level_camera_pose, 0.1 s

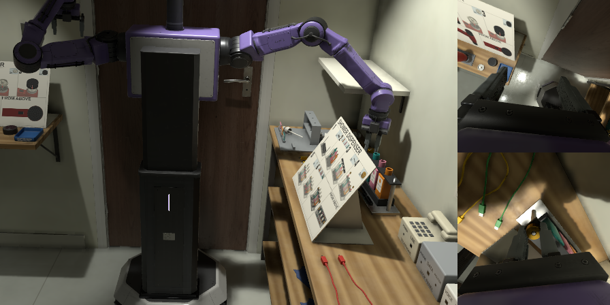R 577 688 1621, 0 100 0, 89 0 -45, 25. L -638 377 1956, -15 90 41, 97 7 22, 94. Base. Camera 828, 2 41 91, 100 -5 0
R644672655500600500589500455025 L341594739485590541597507522094 B500500500

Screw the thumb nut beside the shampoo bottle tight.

R644672655500600499590499456040 L340594739
